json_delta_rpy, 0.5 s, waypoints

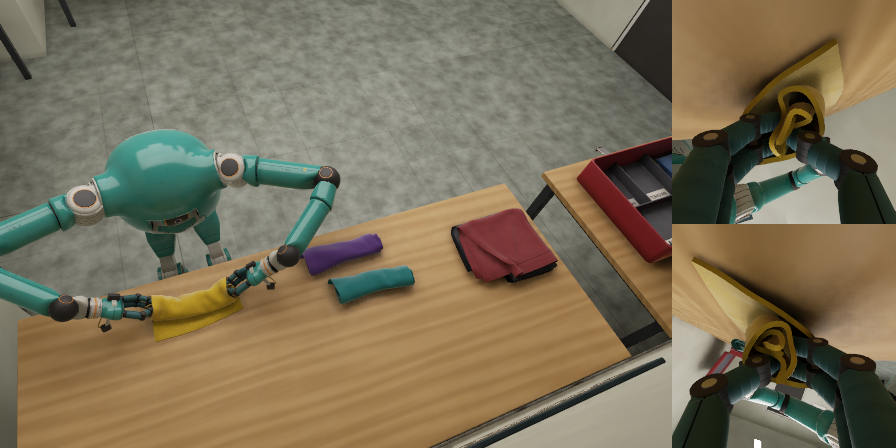R 451 -122 844, 7 85 -53, -89 -19 -41, 0, tips 0 -8 143, 12 8 145, -12 8 145. L 466 108 843, -6 -85 -53, 86 -31 41, 0, tips 0 7 142, 12 -9 145, -12 -7 145. Base. Camera 1097 113 2130, -48 27 -83, 37 92 8

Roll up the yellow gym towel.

{"right": {"position": {"x": 0.4, "y": -1.2, "z": -1.8}, "rotation": {"roll": -0.6, "pitch": 4.4, "yaw": -2.3}, "thumb": {"thumb_x": 0.0, "thumb_y": 21.8, "thumb_z": -13.3}, "index": {"index_x": 0.0, "index_y": -17.3, "index_z": -8.5}, "middle": {"middle_x": 0.0, "middle_y": -16.7, "middle_z": -8.8}}, "left": {"position": {"x": 0.1, "y": 0.6, "z": -1.5}, "rotation": {"roll": 1.3, "pitch": 4.0, "yaw": 2.6}, "thumb": {"thumb_x": 0.0, "thumb_y": -20.8, "thumb_z": -12.8}, "index": {"index_x": 0.0, "index_y": 18.7, "index_z": -9.2}, "middle": {"middle_x": 0.0, "middle_y": 17.2, "middle_z": -9.0}}}
